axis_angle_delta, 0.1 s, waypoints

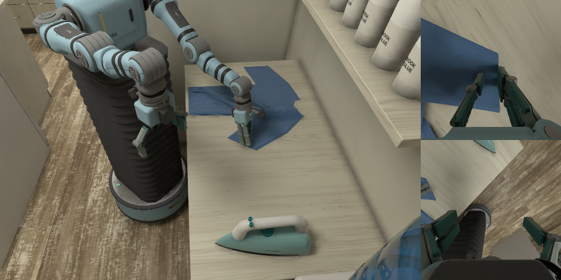R 561 -248 328, 0 1 -100, 0 -100 -1, 120. L 590 140 24, 28 -8 -96, 14 -98 12, 26. Camera 990 -550 911, -43 50 -75, 76 65 0

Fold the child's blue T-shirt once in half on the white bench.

right position: 0.0 -0.1 0.0; rotation: -0.77 0.26 -0.58 0.5
left position: 0.0 0.0 -0.3; rotation: 0.98 -0.22 0.03 0.7
